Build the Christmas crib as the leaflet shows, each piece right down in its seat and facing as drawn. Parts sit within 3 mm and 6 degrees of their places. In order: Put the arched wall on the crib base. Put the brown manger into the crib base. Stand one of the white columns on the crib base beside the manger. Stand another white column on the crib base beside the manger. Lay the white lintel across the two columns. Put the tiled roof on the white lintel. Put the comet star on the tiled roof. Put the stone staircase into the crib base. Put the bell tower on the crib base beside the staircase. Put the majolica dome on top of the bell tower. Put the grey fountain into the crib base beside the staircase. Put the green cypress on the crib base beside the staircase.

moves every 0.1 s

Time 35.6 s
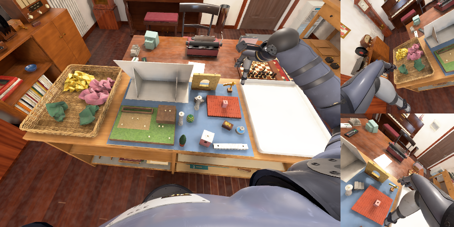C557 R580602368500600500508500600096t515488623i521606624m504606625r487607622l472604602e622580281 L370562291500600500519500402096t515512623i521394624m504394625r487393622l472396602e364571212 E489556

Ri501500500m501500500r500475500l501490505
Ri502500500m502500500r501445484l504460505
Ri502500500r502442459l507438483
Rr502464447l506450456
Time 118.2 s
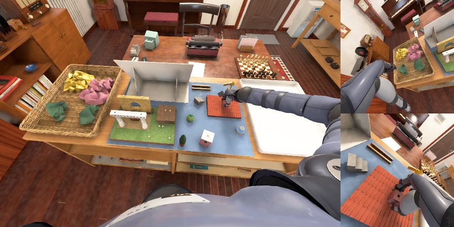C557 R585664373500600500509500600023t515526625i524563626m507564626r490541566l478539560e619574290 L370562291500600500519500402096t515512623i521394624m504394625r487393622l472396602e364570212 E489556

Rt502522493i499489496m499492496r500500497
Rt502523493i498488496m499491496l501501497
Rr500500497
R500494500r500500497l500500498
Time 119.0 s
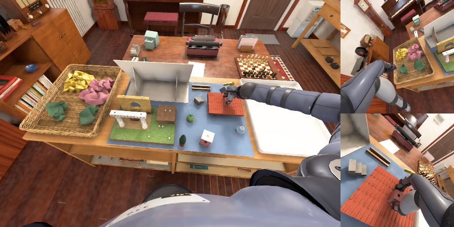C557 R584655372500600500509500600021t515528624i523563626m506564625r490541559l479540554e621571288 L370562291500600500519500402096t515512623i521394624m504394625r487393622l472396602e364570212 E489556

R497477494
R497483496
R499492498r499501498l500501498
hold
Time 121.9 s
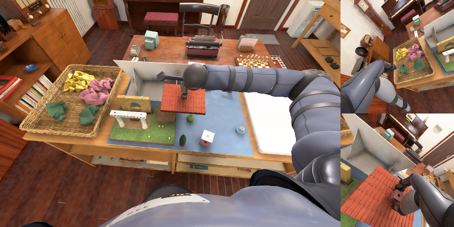C557 R515616349499600501510499600021t515528624i523563626m506564625r490542556l478542551e596569312 L370562291500600500519500402096t515512623i521394624m504394625r487393622l472396602e364570212 E489556

R461497498
R461498500e461502516
R461499501
R461500501
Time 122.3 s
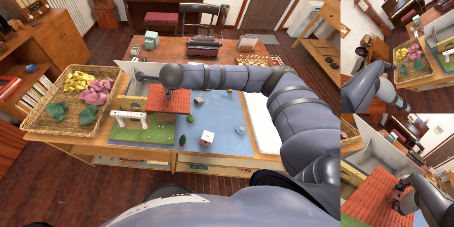C557 R498616349499600501510499600021t515528624i523563626m506564625r490542556l478542551e580571319 L370562291500600500519500402096t515512623i521394624m504394625r487393622l472396602e364571212 E489556

R461500501
R461500501e461500508
R461500501
R461500501
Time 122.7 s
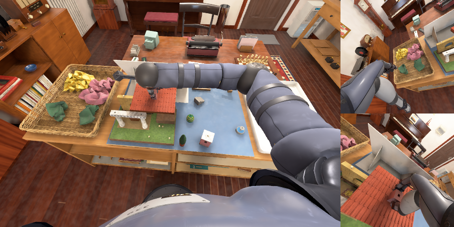C557 R481616350499600501510499600021t515528624i523563626m506564625r490542556l478542551e562572323 L370562291500600500519500402096t515512623i521394624m504394625r487393622l472396602e364570212 E489556

R461499501
R461499501t501521493m500491497r500501500
R460499501e461496498
R460501501
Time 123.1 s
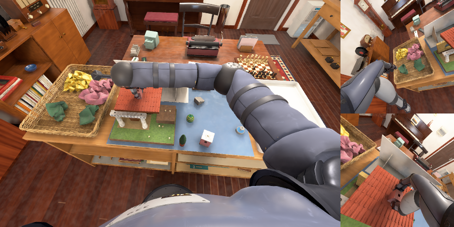C557 R463616350499600501510499600021t514528624i523563626m506564625r490543556l478542551e545571323 L370562291500600500519500402096t515512623i521394624m504394625r487393622l472396602e364570212 E489556

R462504501
R470513500
R480520500
R490515500
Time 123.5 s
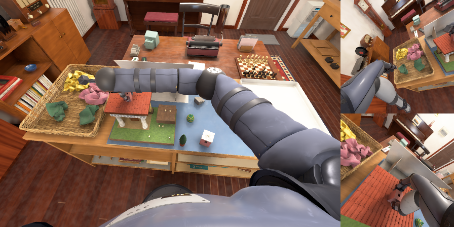C557 R452622351499600501510499600021t514528624i523563626m506564625r490543556l478542551e532573320 L370562291500600500519500402096t515512623i521394624m504394625r487393622l472396602e365570212 E489556

hold
hold
hold
R500500500
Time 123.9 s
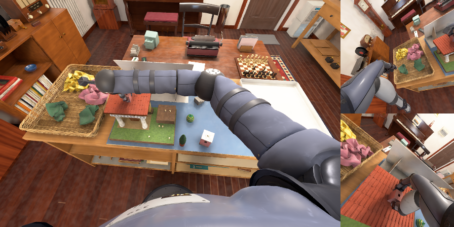C557 R451622351499600501509499600021t514528624i523563626m506564625r490543556l478542551e531574319 L370562291500600500519500402096t515512623i521394624m504394625r487393622l472396602e364570212 E489556

R500501500501501499500
R500501500
R500501500501501499500
hold
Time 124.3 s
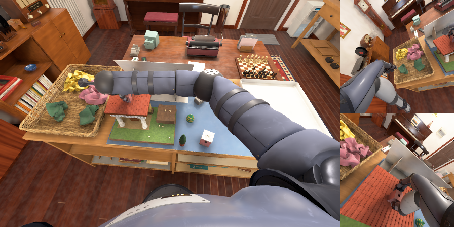C557 R451623351500600502511498599021t514528624i523563626m506564625r490543556l478542551e530574319 L370562291500600500519500402096t515512623i521394624m504394625r487393622l472396602e364570212 E489556

R500501499501501499500t503520494m499490496
R500501499
R500501499501501499500
hold
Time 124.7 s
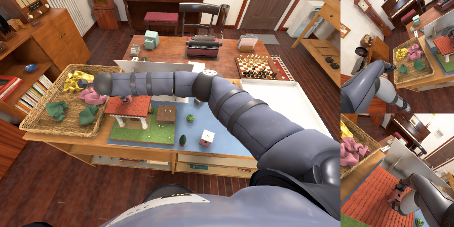C557 R451624351501600504512496599021t515528624i523563626m506564625r490543556l478542551e529574318 L370562291500600500519500402096t515512623i521394624m504394625r487393622l472396602e364570212 E489556

hold
hold
R501500500
R501500500499499501500
hold
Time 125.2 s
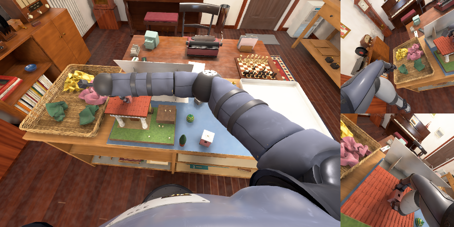C557 R451624351501600503512497599021t515528624i523563626m506564625r490543556l478542551e529575318 L370562291500600500519500402096t515512623i521394624m504394625r487393622l472396602e364570212 E489556

R500500499499499501500
R500501499
R500502500
hold
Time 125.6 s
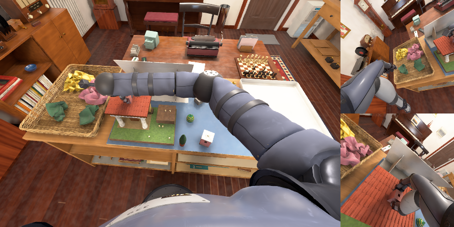C557 R451625351500600502511498599021t515528624i523563626m506564625r490543556l478542551e530575318 L370562291500600500519500402096t515512623i521394624m504394625r487393622l472396602e364570212 E489556

R500501500
R500501500
R500502500
hold
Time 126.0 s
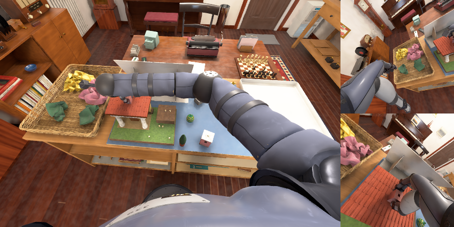C557 R451625351500600502511498599021t515528624i523563626m506564625r490543556l478542551e530575318 L370562291500600500519500402096t515512623i521394624m504394625r487393622l472396602e364570212 E489556

hold
hold
R501500499
R501502499
R501503500e500498500
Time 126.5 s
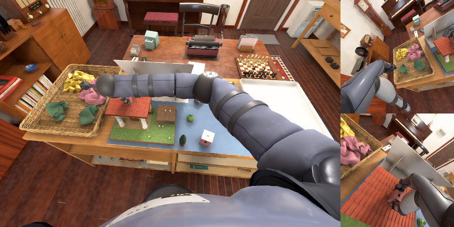C557 R451626351500600502511498599021t515528624i523563626m506564625r490543556l478542551e530576318 L370562291500600500519500402096t515512623i521394624m504394625r487393622l472396602e364570212 E489556

R500502500
R500502499
R500503499501499500500
hold
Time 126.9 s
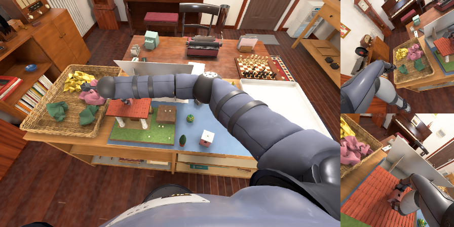C557 R451628351500600503510497599021t515528624i523563626m506564625r490543556l478542551e530576318 L370562291500600500519500402096t515512623i521394624m504394625r487393622l472396602e364571212 E489556

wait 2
Rt501511497i500494498m500495498
Rt500501500i500500501m500500501
Rt500499500i500502500m500502500
Rt500497500i499503500m500503500
Rt500497499i500503499m500503499
Rt500493500i500508500m500507500r500499502l500499501
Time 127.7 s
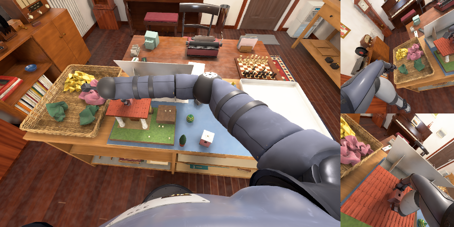C557 R451628351500600503510497599027t515525624i523567626m506567625r490543556l478542551e530576318 L370562291500600500519500402096t515512623i521394624m504394625r487393622l472396602e364571212 E489556

Rt500493500i500509500m500508500r500497503l500499503
Rr500498506l500499503
Rr500499504l501498506
hold
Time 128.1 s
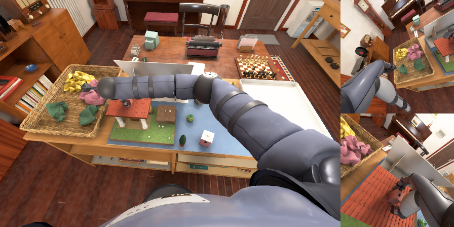C557 R451628351500600503510497599042t515518624i523575626m506575625r490540561l478540555e530576318 L370562291500600500519500402096t515512623i521394624m504394625r487393622l472396602e364571212 E489556

Ri501500500r500500502l500500503
Rr500500502l500500502
Rr500500502
Rr500500502
Rr500500502
R501490500
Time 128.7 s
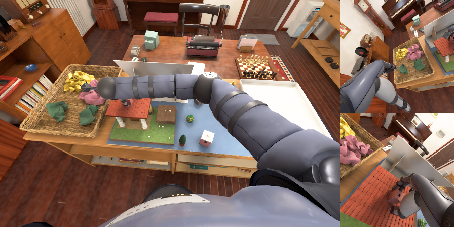C557 R451628351500600503510497599043t515518624i524575626m506575625r490540565l478539559e530576318 L370562291500600500519500402096t515512623i521394624m504394625r487393622l472396602e364571212 E489556

R502472499r500500501
R512464500
R527472502499500499500
R539485504e536492511
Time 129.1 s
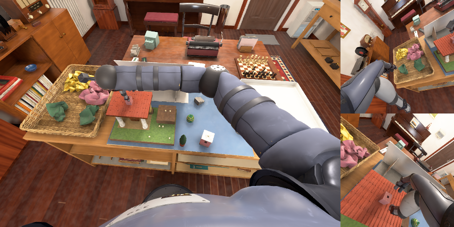C557 R457616351501600503510497599043t515518624i524575626m506575625r490540566l478539559e536572321 L370562291500600500519500402096t515512623i521394624m504394625r487393622l472396602e365571212 E489556

R544494505499500499500
R545499505
R545501504499500499500
R545502504e544499501
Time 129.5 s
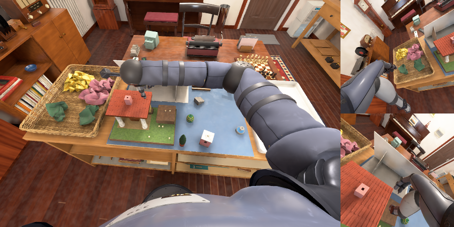C557 R476614352501600502510498599043t515518624i524575626m506575625r490540566l478539559e554571323 L370562291500600500519500402096t515512623i521394624m504394625r487393622l472396602e364571212 E489556

R545502504499500499500
R546501505
R546501504499500499500
R546501504e543495490
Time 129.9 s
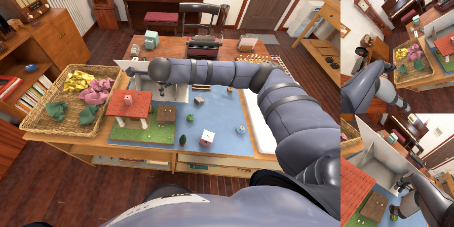C557 R496615354502600501510498600043t515518624i524575626m506575625r490540566l478539559e573570321 L370562291500600500519500402096t515512623i521394624m504394625r487393622l472396602e364570212 E489556

R546500505499500499500
R546500505t500505501i500493500m500495500
R545501504499500499500
R545501504t500505500i500494500m500495500e539493482
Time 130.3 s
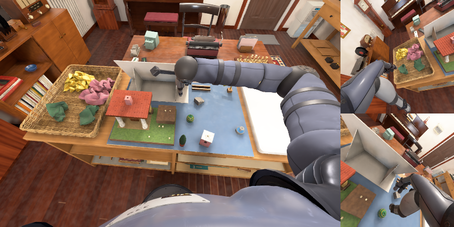C557 R516616356503600500510499600035t515521625i524570626m506571625r490540566l478539559e592569315 L370562291500600500519500402096t515512623i521394624m504394625r487393622l472396602e364571212 E489556

R545501505500500499500m500499500
R544502508500500499500t501507498i499496499m500497499r500500499
R543504512499500499500t500502500i500500499m500498500r500500501
R541506517t500503499i500498499m500498499r500501500
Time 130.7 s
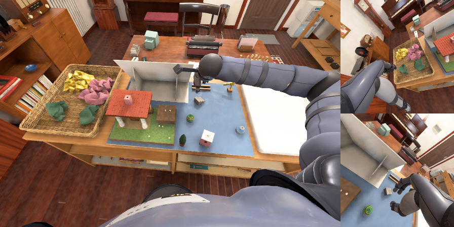C557 R535616359505600500509500600025t515527624i524566625m506568625r490540566l478539559e607566306 L370562291500600500519500402096t515512623i521394624m504394625r487393622l472396602e364570212 E489556

R538508522t500507499i500497499m500497499r500501498l501500498e520494483
R537509526t500499500i500501500m501500500r500500501l501500500
R536509527t500497501r500499501l500500501
R536508526i500503501m500502501
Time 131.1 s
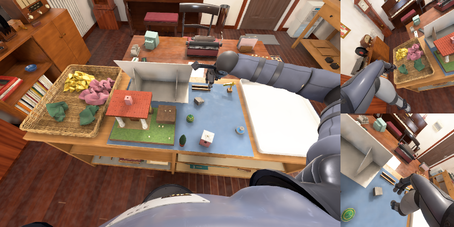C557 R551620370505600499510501600024t515528624i524567625m507567625r490540566l479539559e614565299 L370562291500600500519500402096t515512623i521394624m504394625r487393622l472396602e364571212 E489556

R537508526
R537509526
R536509526
R536508526e502498498
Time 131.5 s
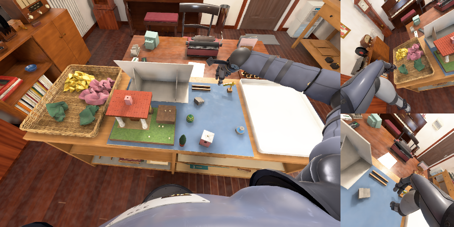C557 R567624381505600499509501600027t515526624i524568625m506568625r490540566l478539560e616565297 L370562291500600500519500402096t515512623i521394624m504394625r487393622l472396602e364571212 E489556

R536508526
R536509526
R536509525
R536510525
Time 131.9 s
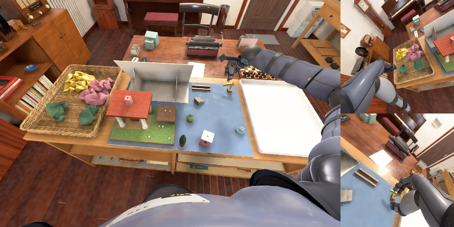C557 R583628392505600499509501600027t515526624i524568625m506568625r490540566l478539560e615565297 L370563291500600500519500402096t515512623i521394624m504394625r487393622l472396602e364571212 E489556

R535511526
R532516526
R529522525
R525530521
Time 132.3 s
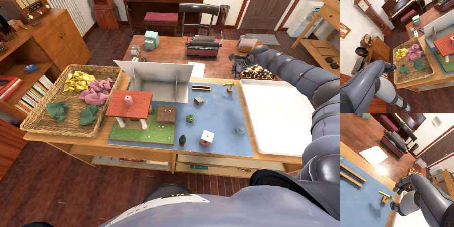C557 R598635403505600499509501600027t515526624i524568625m506568625r490540566l478539560e609569303 L370563291500600500519500402096t515512623i521394624m504394625r487393622l472396602e364571212 E489556

R519536518
R512531513
R505516506
hold
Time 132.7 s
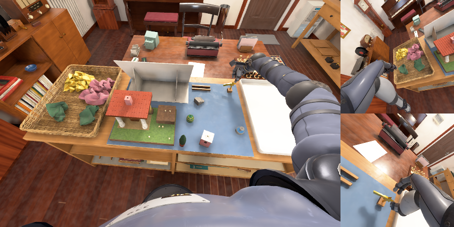C557 R604647409505600499510501600027t515526624i524568625m506568625r490540566l478539560e599576308 L370563291500600500519500402096t515512623i521394624m504394625r487393622l472396602e364571212 E489556

hold
hold
hold
hold
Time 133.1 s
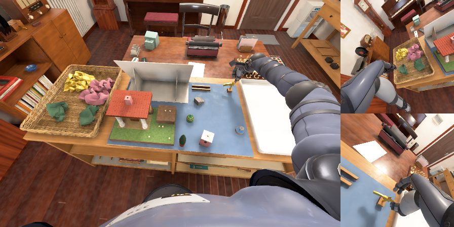C557 R604647409505600499510500600027t515526624i524568625m506568625r490540566l478539560e599576309 L370563291500600500519500402096t515512623i521394624m504394625r487393622l472396602e364571212 E489556

R499501500
R499501500
hold
hold
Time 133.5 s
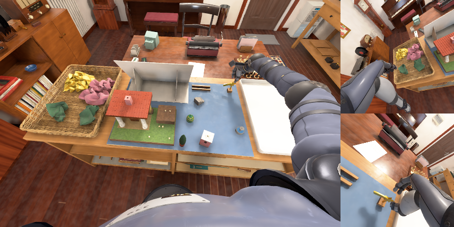C557 R603647409505600499510500600027t515526624i524568625m506568625r490540566l478539560e599576309 L370563291500600500519500402096t515512623i521394624m504394625r487393622l472396602e364571212 E489556

hold
R501508499t500502500i500499500m500499500
R501517499t501509498i499496499m500496499r500501498l500500499
R500521499t500503500i500499500m500499500r500501500l501500500
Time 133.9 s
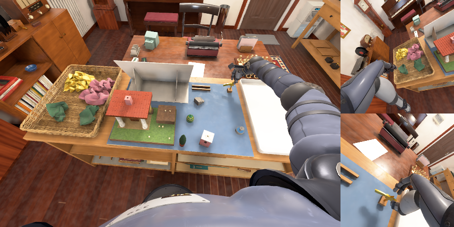C557 R604652409505600499510500600020t516531623i523566625m506566625r490540565l478539559e597578309 L370563291500600500519500402096t515512623i521394624m504394625r487393622l472396602e364571212 E489556

R499518500t500509498i500496499m500496499r500500499l501500499
R500511499t499498501i501499501m500499501r500500501l500500501
Rt500503499i500498499m500497499r500500499l500500499
R501500500t500496501i500500501m500500501r500500501l500500501
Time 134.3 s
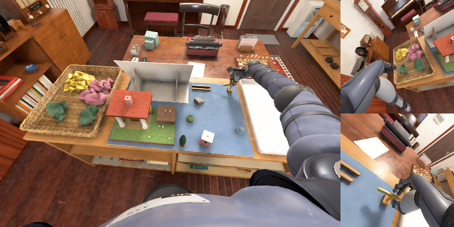C557 R604656408505600499510500600016t515533623i524564625m506563625r490540565l479539559e594581310 L370563291500600500519500402096t515512623i521394624m504394625r487393622l472396602e364571212 E489556

Rt500497501
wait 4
R500499500
hold
hold
hold
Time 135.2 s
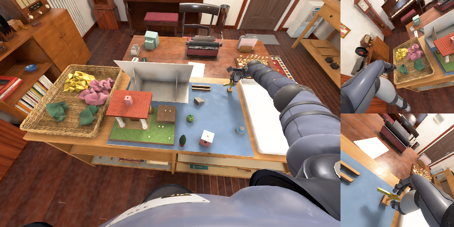C557 R604656409505600499510500600020t515529625i524564626m506564626r490540566l479539560e594581310 L370563291500600500519500402096t515512623i521394624m504394625r487393622l472396602e364571212 E489556

Rt500506500i500493500m500494500
hold
Rt500506500i500493500m500494500
Rt500505500i500493500m500494500
